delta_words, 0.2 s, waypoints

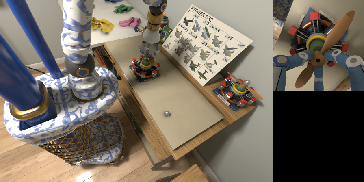R 111 454 609, 1 100 1, 86 -1 50, 25, tips 0 -21 147, 17 11 146, -17 11 146. Base. Camera 1451, 8 80 60, 99 -10 0

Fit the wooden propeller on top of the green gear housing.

R right 0 tipaway 0 close 14t500511495i493492496m509490495 B499500500
